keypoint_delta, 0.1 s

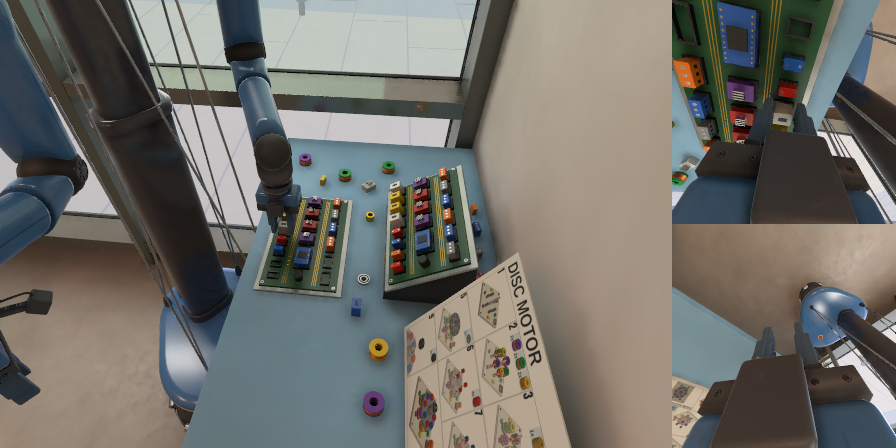R -453 571 243, 0 100 0, -71 0 70, 30. L -132 717 691, 0 100 0, -99 0 12, 32. Base. Camera 761, 0 72 70, 100 0 0

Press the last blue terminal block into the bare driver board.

R500500500500500500500500500 L500500500 B500500500
